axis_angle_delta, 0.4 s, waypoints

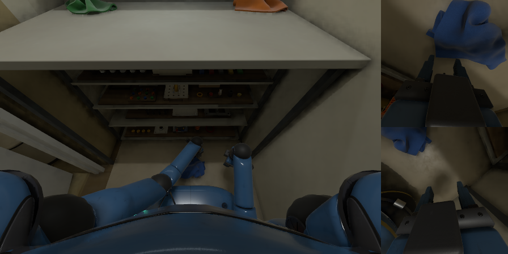R 389 -227 242, 21 0 -98, 85 -50 19, 60. L 472 -37 81, 0 0 -100, -51 86 0, 50. Base. Head 0 54. Camera 103 0 976, 58 0 -81, 0 -100 0

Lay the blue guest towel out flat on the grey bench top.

right position: 0.0 0.0 0.0
left position: 0.8 -0.3 -1.0; rotation: 0.00 0.01 -1.00 27.8; gripper: 5.4
base: 0.0 0.0 0.0
